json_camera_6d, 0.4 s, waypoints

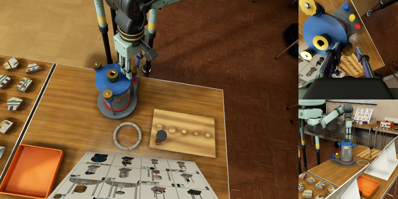R -57 -108 569, -8 43 90, 69 -63 36, 42. Base. Camera 1457, 8 -42 -90
{"arm": {"position": [-0.057, -0.108, 0.569], "rotation": [-0.719, -0.650, 0.246, 0.691, -0.629, 0.356], "gripper": 0.042}, "base": [0.000, 0.000, 0.000]}

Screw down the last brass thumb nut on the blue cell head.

{"arm": {"position": [-0.056, -0.108, 0.569], "rotation": [-0.990, 0.072, -0.123, -0.118, -0.901, 0.418], "gripper": 0.042}, "base": [0.000, 0.000, 0.000]}
